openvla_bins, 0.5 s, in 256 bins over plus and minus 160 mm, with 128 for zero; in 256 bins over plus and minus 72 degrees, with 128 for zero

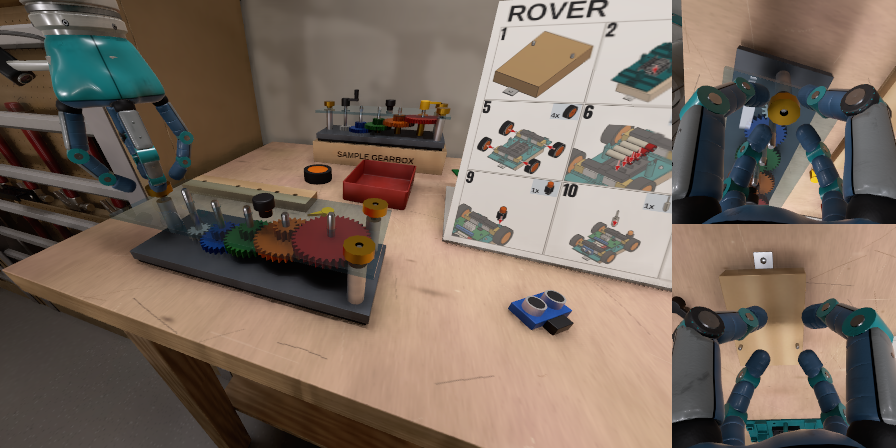R 649 70 -2, 0 84 54, -43 -49 76, 37, tips 0 -25 123, 26 0 123, 0 25 123, -25 0 123. L -212 -56 276, 1 83 55, -70 -39 60, 32, tips 0 23 123, 23 0 123, 0 -23 123, -23 0 123. Base. Head 26 33. Camera 197, 0 -84 -55

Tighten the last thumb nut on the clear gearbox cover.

128 128 128 128 128 128 75 128 128 128 128 128 128 128 128 128 128 128 128 129 132 130 128 123 125 65 128 128 128 128 128 128 128 128 128 128 128 128 128 128 128 128 128
